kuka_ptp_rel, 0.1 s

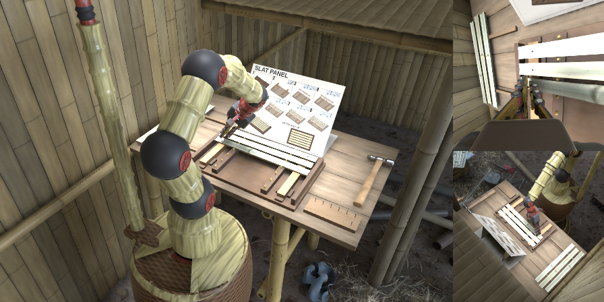R joints -6 -23 70 83 43 49 -21, 504 192 863, 9 53 -84, 0 -85 -53, 3. Torso joints 72. Base. Camera -522 -485 1713, 66 44 -61, 54 -84 -2

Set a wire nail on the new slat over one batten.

PTP_REL {A1 0.19, A2 0.00, A3 0.10, A4 -0.01, A5 0.38, A6 0.17, A7 -0.38}
GRIP(0.0)
